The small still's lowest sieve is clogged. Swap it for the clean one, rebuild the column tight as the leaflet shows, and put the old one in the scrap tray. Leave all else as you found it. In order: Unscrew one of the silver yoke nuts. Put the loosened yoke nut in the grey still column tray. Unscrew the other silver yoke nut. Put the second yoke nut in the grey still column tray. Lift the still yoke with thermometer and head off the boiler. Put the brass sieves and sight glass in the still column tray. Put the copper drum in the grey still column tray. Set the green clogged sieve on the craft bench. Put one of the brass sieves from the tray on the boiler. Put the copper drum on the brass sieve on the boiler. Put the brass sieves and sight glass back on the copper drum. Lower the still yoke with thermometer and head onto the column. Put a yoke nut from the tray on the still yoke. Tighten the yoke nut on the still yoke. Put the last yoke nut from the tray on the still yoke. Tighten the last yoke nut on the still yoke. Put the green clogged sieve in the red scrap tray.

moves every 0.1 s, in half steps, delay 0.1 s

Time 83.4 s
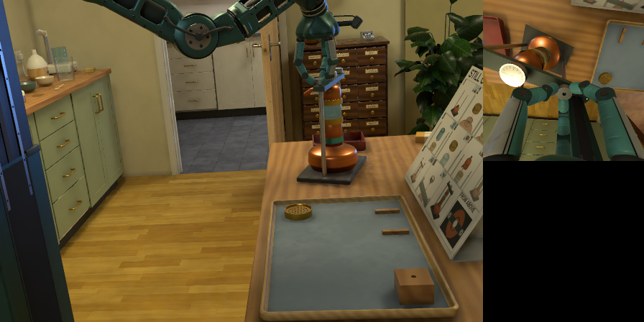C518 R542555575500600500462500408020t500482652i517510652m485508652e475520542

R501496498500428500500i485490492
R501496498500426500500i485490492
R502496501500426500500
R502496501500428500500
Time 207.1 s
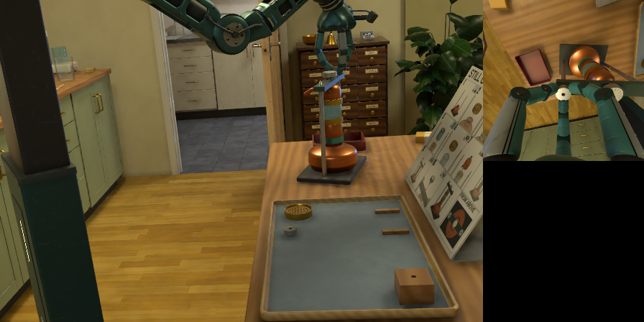C518 R558555612500600500424500436020t500481652i516509652m484509652e490525577

R500498500500442500500i487492494
R500498500500430500500t500509496i486492493m512493494
R500498500500426500500
R498496499502426501500t500510496m513493493
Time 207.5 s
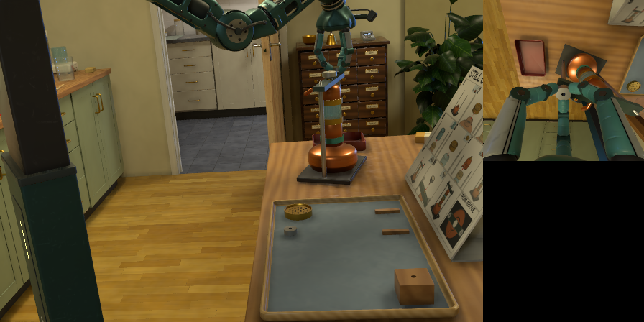C518 R558555612500600500457500410020t500481652i516509652m484509652e494522575

R498496499502428501500i485491492m514492493
R500496500500428500500t500511495i484491491m514492492
R500496500500426500500t500512495i484490491m515492492
R498496499500426500500
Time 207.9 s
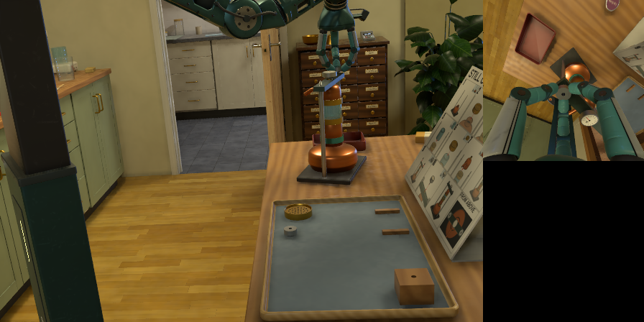C518 R558555612500600500508500400020t500481652i516509652m485509652e500513575

R498498499500426500500
R500498500500436500500
R500498500502450501500
R500498500500468500500
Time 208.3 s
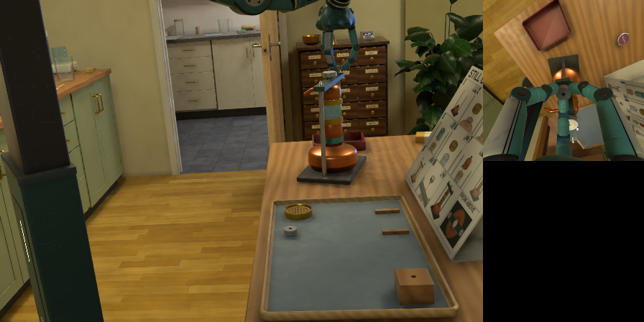C518 R558554612500600500554500416020t500482652i516509652m485509652e505500577

R500498500500484500500
hold
hold
hold
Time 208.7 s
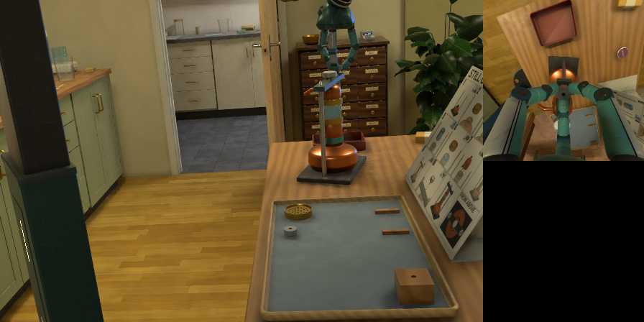C518 R558554612500600501563500423020t500482652i516509652m485509652e507496577

R500496500
R500492500
R498488499
R498484499500502500500
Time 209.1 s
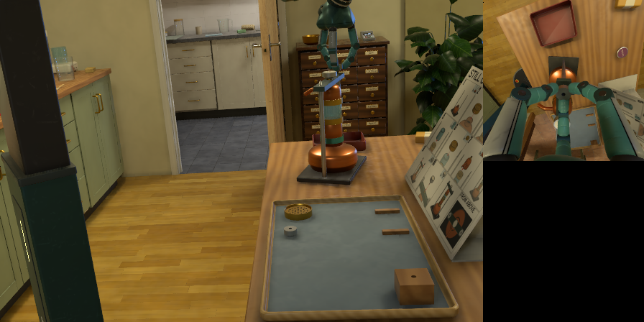C518 R558553612500600501563500422020t500482652i516509652m485509652e506496577

R500478500500506500500
R499476497500510500500
R498482490500518500500
R495490482500524500500
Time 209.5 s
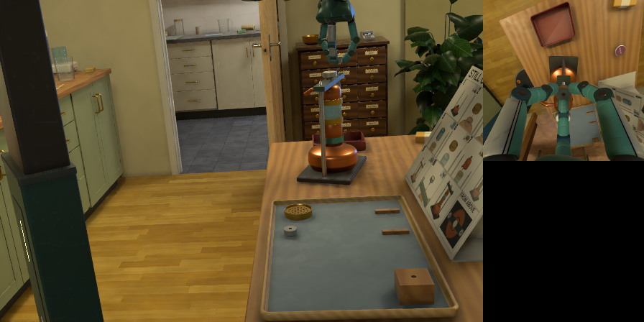C518 R558549612500600501559500419020t500482652i516509652m485509652e506500576

R493494477499530502500
R493494473499534502500
R492494470500536500500
R491494472500536500500
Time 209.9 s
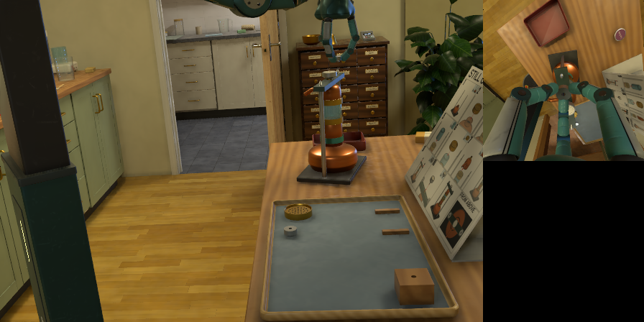C518 R557547607500600500539500408020t500482652i516509652m485509652e502510572

R490494474500536500500
R493492473500536500500
R493494473500536500500
R493494471500536500500
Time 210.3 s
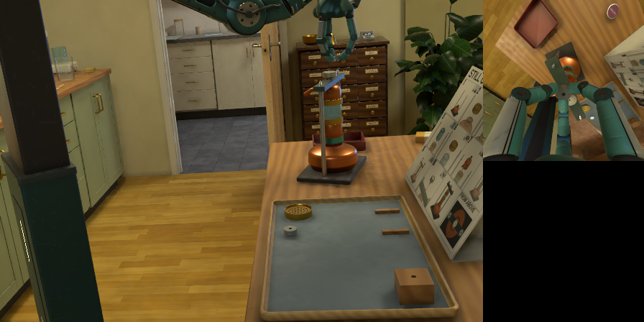C518 R555546600500600501511501401020t500482652i516509652m485509652e499517568

R491494467500536500500
R491494461500536500500
R485502450500536500500
R481508435499534502500
